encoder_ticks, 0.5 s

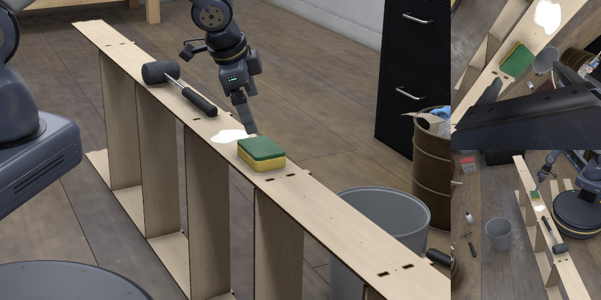R joints 46 41 105 28 14 0, 399 -315 606, 33 -19 -92, 91 33 26, 110. Torso joints 261. Camera -762 -752 1078, 84 36 -41, 38 -92 -1
2571,2519,3241,2365,2202,2051,110,261

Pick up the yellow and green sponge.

2546,2565,3276,2169,2021,2041,110,261
